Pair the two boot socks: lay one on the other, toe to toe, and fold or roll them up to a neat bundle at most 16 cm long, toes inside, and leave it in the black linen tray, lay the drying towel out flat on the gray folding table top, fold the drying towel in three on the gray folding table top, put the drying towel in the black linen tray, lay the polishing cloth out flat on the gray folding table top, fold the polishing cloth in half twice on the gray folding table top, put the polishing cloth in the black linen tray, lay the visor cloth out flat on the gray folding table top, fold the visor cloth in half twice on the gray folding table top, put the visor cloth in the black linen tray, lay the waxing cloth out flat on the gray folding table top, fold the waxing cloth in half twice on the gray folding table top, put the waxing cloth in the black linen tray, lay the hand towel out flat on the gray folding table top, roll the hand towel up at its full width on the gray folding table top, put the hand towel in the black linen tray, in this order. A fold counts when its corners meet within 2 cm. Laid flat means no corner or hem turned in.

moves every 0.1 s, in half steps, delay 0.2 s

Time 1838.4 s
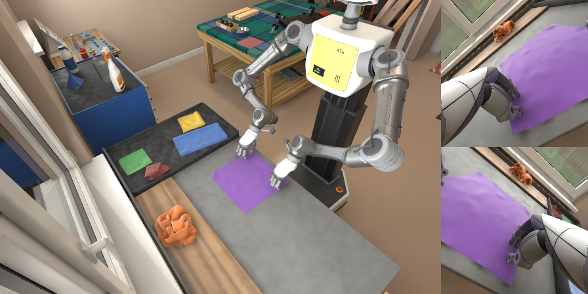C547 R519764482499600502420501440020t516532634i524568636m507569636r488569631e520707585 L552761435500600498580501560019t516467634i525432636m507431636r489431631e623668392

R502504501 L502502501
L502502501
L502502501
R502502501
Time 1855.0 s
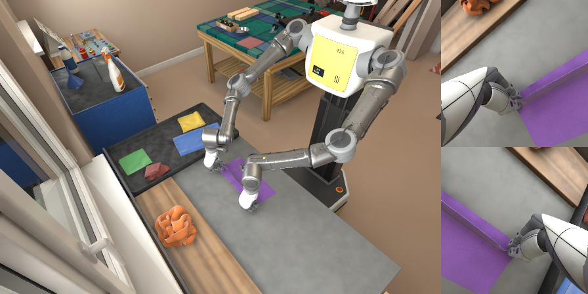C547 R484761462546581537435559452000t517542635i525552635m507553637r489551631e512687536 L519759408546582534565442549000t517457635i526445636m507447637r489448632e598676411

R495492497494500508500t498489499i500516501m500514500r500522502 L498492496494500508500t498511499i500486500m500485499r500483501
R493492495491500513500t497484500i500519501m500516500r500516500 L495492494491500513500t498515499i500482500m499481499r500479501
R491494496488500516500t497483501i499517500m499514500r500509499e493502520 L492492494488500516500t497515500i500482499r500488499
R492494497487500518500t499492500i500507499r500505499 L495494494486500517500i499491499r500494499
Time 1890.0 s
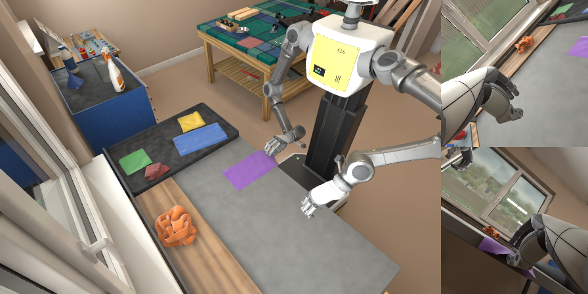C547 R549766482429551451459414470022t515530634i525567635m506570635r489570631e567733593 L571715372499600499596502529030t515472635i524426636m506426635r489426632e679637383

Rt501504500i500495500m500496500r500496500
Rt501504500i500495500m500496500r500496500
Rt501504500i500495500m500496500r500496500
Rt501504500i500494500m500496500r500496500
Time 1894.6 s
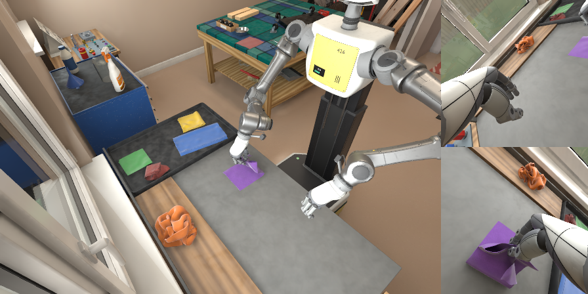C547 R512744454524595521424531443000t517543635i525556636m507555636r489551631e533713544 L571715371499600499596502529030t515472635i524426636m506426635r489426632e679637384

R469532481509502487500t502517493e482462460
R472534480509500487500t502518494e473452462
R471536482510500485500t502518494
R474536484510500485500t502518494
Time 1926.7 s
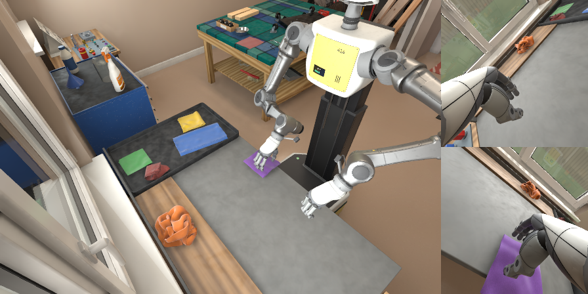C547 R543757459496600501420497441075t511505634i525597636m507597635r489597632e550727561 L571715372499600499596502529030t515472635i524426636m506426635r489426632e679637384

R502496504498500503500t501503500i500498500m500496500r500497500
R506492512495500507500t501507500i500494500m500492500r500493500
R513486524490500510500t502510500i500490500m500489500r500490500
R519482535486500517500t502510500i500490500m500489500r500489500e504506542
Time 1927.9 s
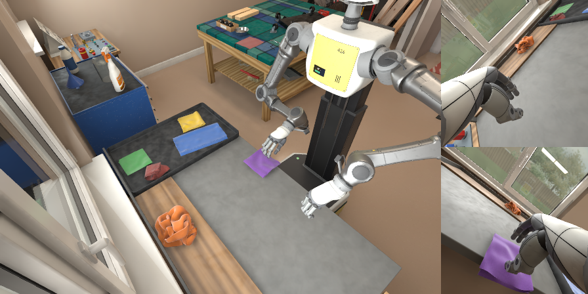C547 R550752473464591477427458446048t513519634i525583635m506585635r489586632e554730580 L571715372499600499596502529030t515472635i524426636m506426635r489426632e679637384

R524522532480500525500e508498530
R521528529482500526500
R516532526482500526500
R511532520482500526500
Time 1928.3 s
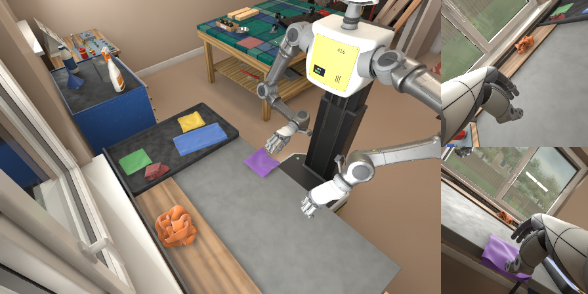C547 R554756479448578465437437454053t513516634i525585636m506585635r489586632e557730588 L571715372499600499596502529030t515472635i524426636m506426635r489426632e679637384

R508534516482498526500
R506542512482498522500
R501544508485500518500
R496540502488500516500
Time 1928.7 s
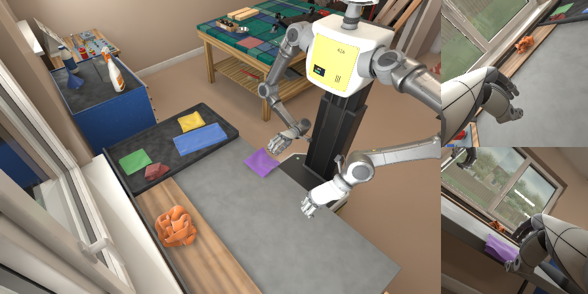C547 R556762482435561455451421463053t513516634i525585636m506585635r489586632e559731590 L571715372499600499596502529030t515472635i524426636m506426635r489426632e679637383

R490528498492500511500
R484516491
R484508491
R491502496e490498490
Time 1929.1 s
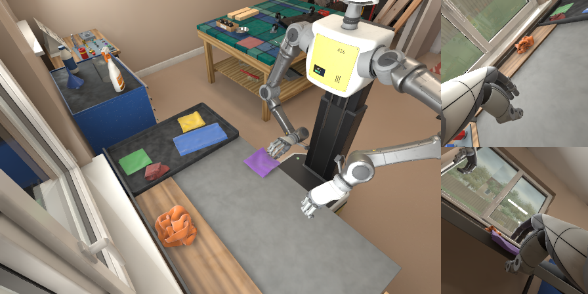C547 R554769481429550450460413471053t513516634i525585636m506585635r489586632e560732586 L571715372499600499596502529030t515472635i524426636m506426635r489426632e679637383

hold
hold
R493498500500498500500
R487496498500494500500
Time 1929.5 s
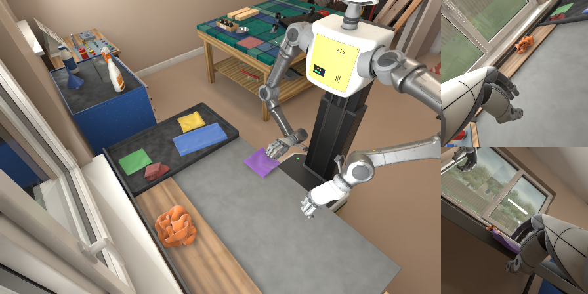C547 R552770480429550450459414470053t513516634i525585636m506585635r489586632e559732584 L571715372499600499596502529030t515472635i524426636m506426635r489426632e679637383

R483498496500492500500
R483500496500492500500
R486498495500494500500
R488498496500496500500
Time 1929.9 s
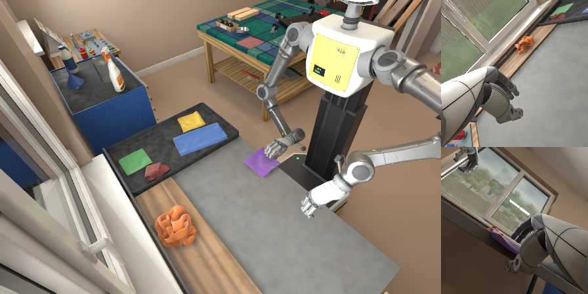C547 R550770479431550448461414468053t513516634i525585636m506585635r489586632e556731584 L571715372499600499596502529030t515472635i524426636m506426635r489426632e679637383

hold
hold
hold
R499494502t501504500i500496500m500496500r500496500
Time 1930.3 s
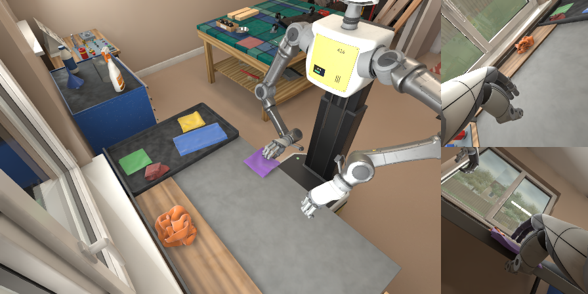C547 R548770478433551446461414467053t513516634i525585636m506585635r489586632e553730584 L571715372499600499596502529030t515472635i524426636m506426635r489426632e679637384

R499490502t501505500i500495500m500495500r500495500
R500486503t501505500i500495500m500495500r500494500
R502486504t501504500i500494500m500495500r500494500
R502486504t501504500i500494500m500495500r500494500
R503488502i500494500m500495500r500494500
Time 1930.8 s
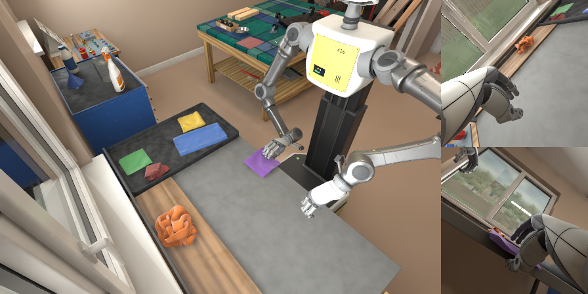C547 R548768478433551446461414467044t514520634i525581636m506581635r489581632e553729585 L571715372499600499596502529030t515472635i524426636m506426635r489426632e679637384

R505490503t501503500i500494500m500495500r500494500
R504492505t501503500i500494500m500495500r500494500
R504494505t501504500i500494500m500495500r500494500
R502494504i500494500m500495500r500494500
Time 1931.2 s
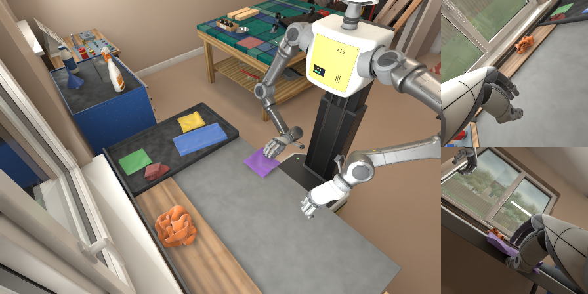C547 R548766478433551446461414467034t514524634i525574636m506575636r489574632e553729586 L571715372499600499596502529030t515472635i524426636m506426635r489426632e679637384

R502496504t501504501i500494500m500495500r500494500
Rt501504501i500494500m500495500r500494499
R500498503t501504500i500494500m500494500r500494499
Rt501506500i500494500m500494500r500494500
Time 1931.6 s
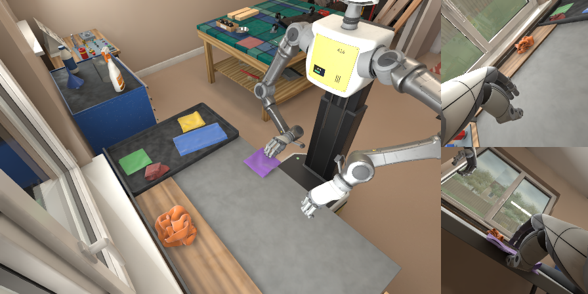C547 R549765479433551446461414467023t515528634i525566636m506568636r489566632e553729586 L571715372499600499596502529030t515472635i524426636m506426635r489426632e679637384

R500498503t501506500i500494500m500494500
Rt501505500i500493500m500494500r500495500
Rt501506500i500493499m500494500r500494500
Rt501506500i500494499m500494500r500494500
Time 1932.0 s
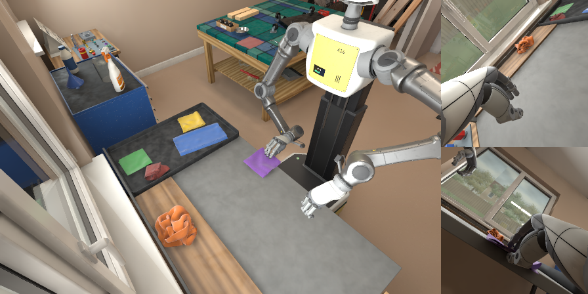C547 R549765479433551446461414467009t516534635i525559636m506561636r489559632e553729586 L571715372499600499596502529030t515472635i524426636m506426635r489426632e679637384

Rt501506500m500494500r500495500
Rm500494499
Rt501510497i498494498m500496498
Rt502518495i497492497m500495497
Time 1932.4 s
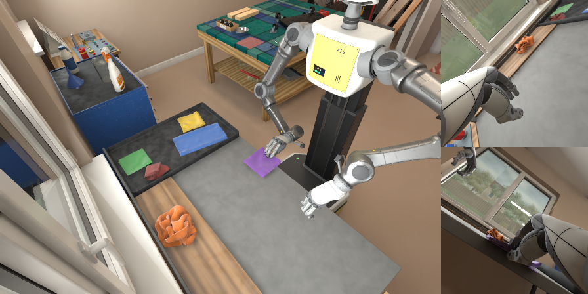C547 R549765479433551446461414467002t516536636i526554636m506555637r489553632e553729586 L571715372499600499596502529030t515472635i524426636m506426635r489426632e679637384

Rt503524492i497489495m499493496
Rt503525492i497488495
Rt503524492
Rt503524492
Rt503524492
Rt503524492
R500500503500498500500t503524492
Rt503524492
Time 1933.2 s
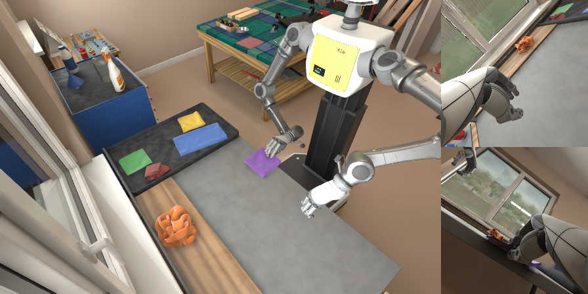C547 R549765479432550446461414467001t516537636i527554636m506555637r489553632e553729586 L571715372499600499596502529030t515472635i524426636m506426635r489426632e679637384

Rt503524492
R500492500t503524492
R500478500502500497500t503524492
R498462499506500492500t503524492
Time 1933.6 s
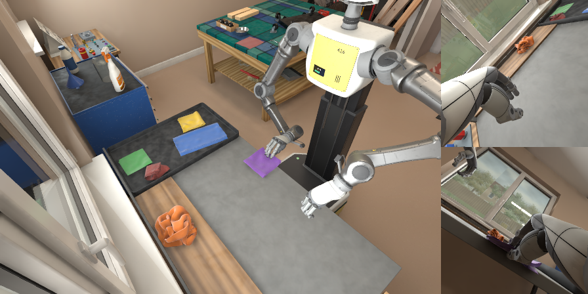C547 R549765479433550446462414467001t516537636i527554636m506555637r489553632e552729587 L571715372499600499596502529030t515472635i524426636m506426635r489426632e679637384

R496448499510500490500t503524492e479488512
R488440499512498486500t503524492
R480438498515496482500t503524492
R475436497519494479500t503524492
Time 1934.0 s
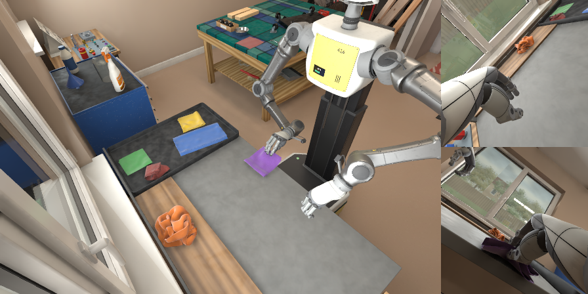C547 R548757478436557449457418462001t516537636i527553636m506555637r489553632e550727589 L571715372499600499596502529030t515472635i524426636m506426635r489426632e679637384

R470436498521492478500t503524492e458476512
R464440499521492478500t503524492
R458442500519494479500t503524492
R458448500519494479500t503524492e449464496
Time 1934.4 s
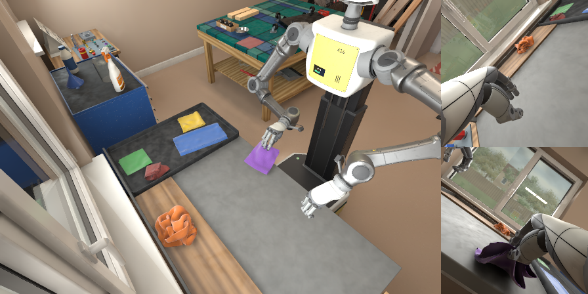C547 R543745478449574456447433449001t516537636i527553635m506555637r489553632e543723593 L571715372499600499596502529030t515472635i524426636m506426635r489426632e679637384

R457456502519492479500t503524492
R456462503520488482500t503524492
R454468507518484485500t503524492
R450468509517482490500t503524492
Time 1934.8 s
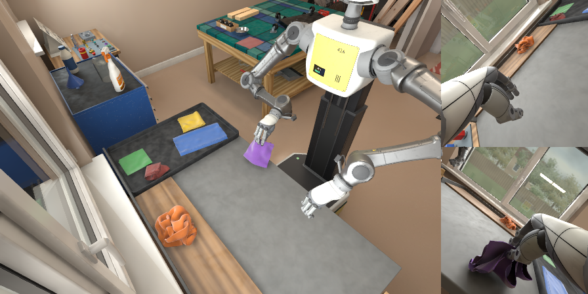C547 R535736478464587465441450436001t516537636i527553635m506555637r489553632e532716592 L571715372499600499596502529030t515472635i524426636m506426635r489426632e679637384

R447468509517482490500t503524492
R446470511517482490500t503524492e430414517
R442472513517482490500t503524492
R440474516517482490500t503524492
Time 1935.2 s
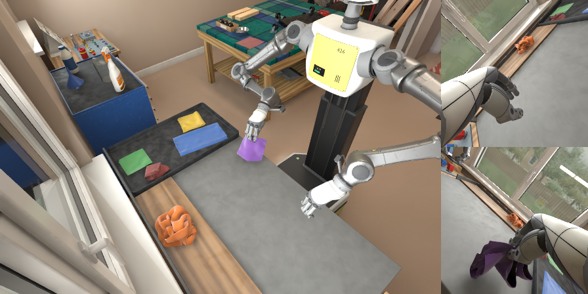C547 R524730479475593473447464423001t516537636i526553635m506555637r489553632e518702595 L570715372499600499596502529030t515472635i524426636m506426635r489426632e679637384

R440476516515480489500t503524492
R439480518516480487500t503524492
R439482518518482488500t503524492
R440484519517482490500t503524492
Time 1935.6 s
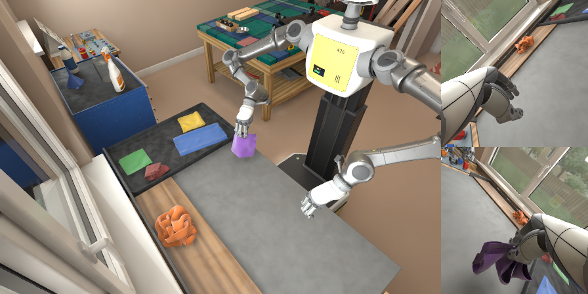C547 R512725482486597483457478413001t516537636i526553635m506555637r489553632e506683599 L570715372499600499596502529030t515472635i524426636m506426635r489426632e679637384

R441490517515480489500t503524492
R443494519513480492500t503524492
R446496518508478496500t503524492
R448498522506476499500t503524492e487436498
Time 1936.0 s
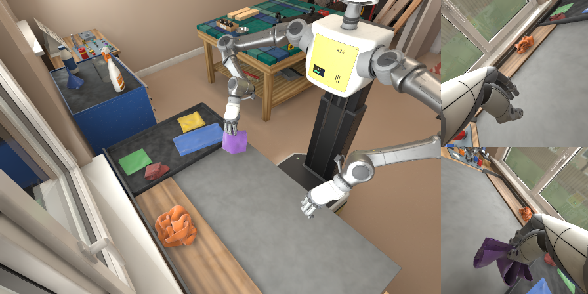C547 R500723486495600493468492405001t516537636i526553635m506555637r489553632e499664601 L570715372499600499596502529030t515472635i524426636m506426635r489426632e679637384

R447498524503474500500t503524492
R447496524503474500500t503524492
R447496524504474498500t503524492
R448498525506476499500t503524492
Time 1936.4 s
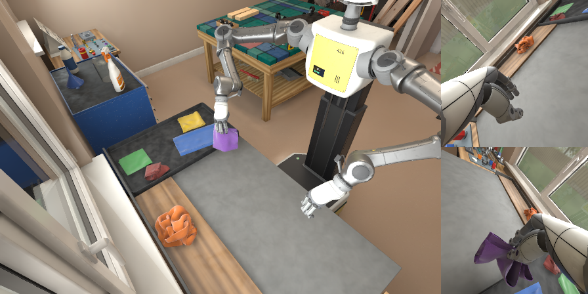C547 R488723490497600496486496401001t516537636i526553635m506555637r489553632e497650602 L571715372499600499596502529030t515472635i524426636m506426635r489426632e679637384

R447498526504476501500t503524492
R453496525504478501500t503524492
R465494519503482500500t503524492
R479496512503488500500t503524492
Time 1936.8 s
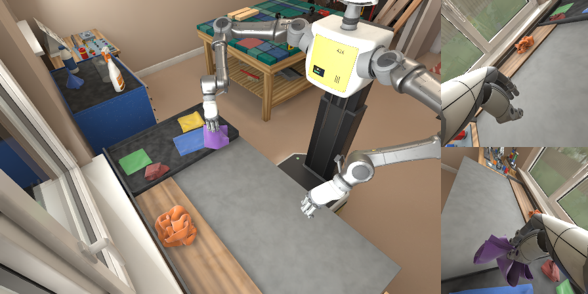C547 R476723496497600499504499400001t516537636i526553635m506555637r489553632e495639599 L570715372499600499596502529030t515472635i524426636m506426635r489426632e679637384

R493498507t503524492
Rt503524492
Rt503524492
Rt503524492
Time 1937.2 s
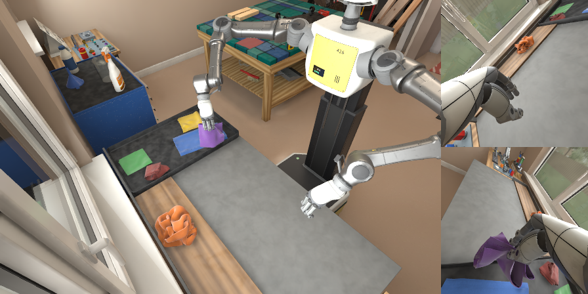C547 R472723497498600500511500401001t516537636i526553635m506555637r489553632e495638598 L570715372499600499596502529030t515472635i524426636m506426635r489426632e679637384

Rt503524492
Rt503524492
Rt503524492 B502498500
Rt503524492 B509494500
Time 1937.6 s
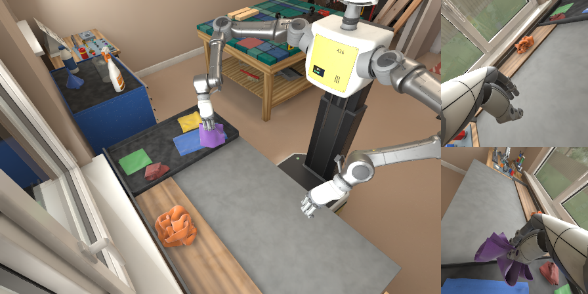C547 R472723497498600500511500401001t516537636i526553635m506555637r489553632e495638598 L570715372499600499596502529030t515472635i524426636m506426635r489426632e679637384

Rt503524492 B519488500
Rt503524492 B529481500
Rt503524492 B538476500
Rt503524492 B545472500
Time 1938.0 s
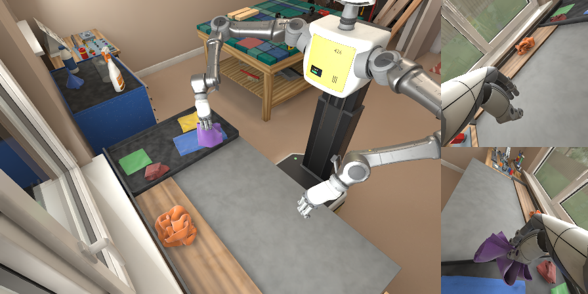C547 R467722497497600500511500401001t516537636i526553635m506555637r489553632e490638597 L565715371498600499596502529030t515472635i524426636m506426635r489426632e674637383

Rt503524492 B548469499
Rt503524492 B550467499
Rt503524492 B550468500
Rt503524492 B547470500
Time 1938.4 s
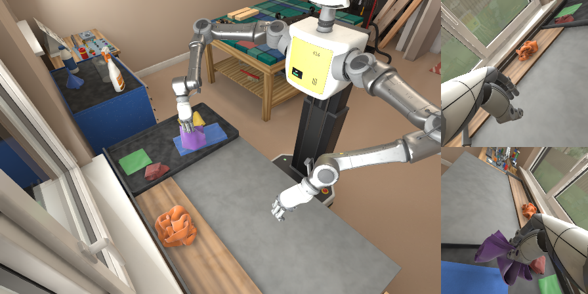C547 R443723496498600500511500401001t516537636i526553635m506555637r489553632e469638596 L541716370499600499596502529030t515472635i524426636m506426635r489426632e653638382

Rt503524492 B542473500
Rt503524492 B535477500
Rt503524492 B527483500
Rt503524492 B517489499
